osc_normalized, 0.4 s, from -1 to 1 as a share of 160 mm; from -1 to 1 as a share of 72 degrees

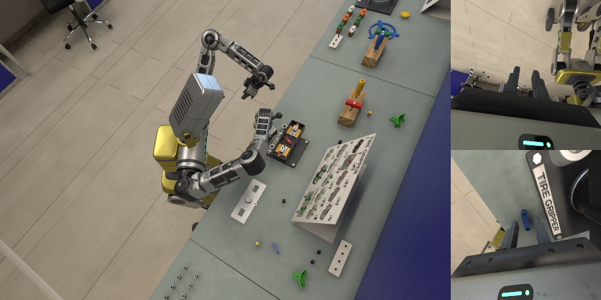R 374 126 24, 0 0 -100, 76 -65 0, 32. L 273 319 144, -51 13 -85, -25 -97 0, 26. Base. Camera 375 -619 1316, -14 46 -88, 99 5 -13

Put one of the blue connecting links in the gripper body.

[-0.001, 0.001, -0.045, 0.000, 0.000, 0.000, 0.43, 0.000, 0.000, 0.000, 0.000, 0.000, 0.000, 0.53, 0.000, 0.000, 0.000]
